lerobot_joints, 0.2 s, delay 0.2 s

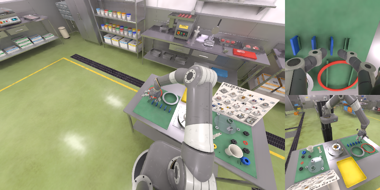R joints -12 56 24 91 -38 42 -47, 579 320 67, 1 8 -100, 9 99 8, 24, tips 0 -25 176, 30 124 157, 0 22 178, -30 124 157. Torso joints 906. Base. Camera 8 187 911, 55 25 -80, 41 -91 0
{"j1.pos": -12.4, "j2.pos": 56.1, "j3.pos": 24.3, "j4.pos": 90.9, "j5.pos": -38.2, "j6.pos": 42.0, "j7.pos": -47.1, "grip.pos": 16, "thumb_x.pos": 0.0, "thumb_y.pos": -25.1, "thumb_z.pos": 176.2, "index_x.pos": 30.3, "index_y.pos": 124.4, "index_z.pos": 156.9, "middle_x.pos": 0.0, "middle_y.pos": 22.3, "middle_z.pos": 178.1, "ring_x.pos": -30.3, "ring_y.pos": 124.5, "ring_z.pos": 157.0, "t1.pos": 906.3, "forward.pos": 0.0, "left.pos": 0.0, "turn_left.pos": 0.0}

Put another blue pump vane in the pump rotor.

{"j1.pos": -13.1, "j2.pos": 58.2, "j3.pos": 23.4, "j4.pos": 90.3, "j5.pos": -38.5, "j6.pos": 39.9, "j7.pos": -46.1, "grip.pos": 16, "thumb_x.pos": 0.0, "thumb_y.pos": -25.6, "thumb_z.pos": 176.0, "index_x.pos": 30.3, "index_y.pos": 124.7, "index_z.pos": 156.7, "middle_x.pos": 0.0, "middle_y.pos": 22.4, "middle_z.pos": 178.0, "ring_x.pos": -30.3, "ring_y.pos": 124.8, "ring_z.pos": 156.7, "t1.pos": 906.3, "forward.pos": 0.0, "left.pos": 0.0, "turn_left.pos": 0.0}
